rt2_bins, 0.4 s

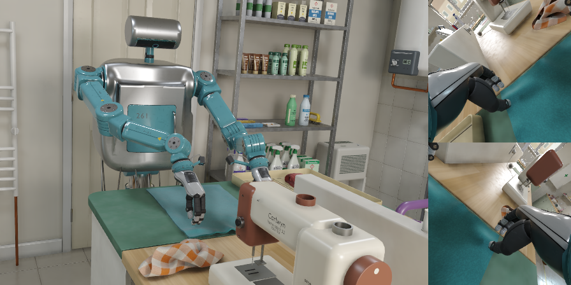R 678 -39 909, 3 0 -100, 100 3 3, 30, tips 15 25 124, 21 70 125, 4 71 125. L 678 195 908, 3 0 -100, -100 0 -3, 34, tips 15 -23 125, 21 -72 125, 4 -73 125. Base. Camera 1829 -558 1417, -88 43 -21, 43 90 7

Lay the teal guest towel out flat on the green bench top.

0 131 127 120 128 131 126 172 128 122 129 128 131 129 128 129 129 135 128 118 128 132 123 174 128 131 128 128 129 128 128 129 128 128 128 128
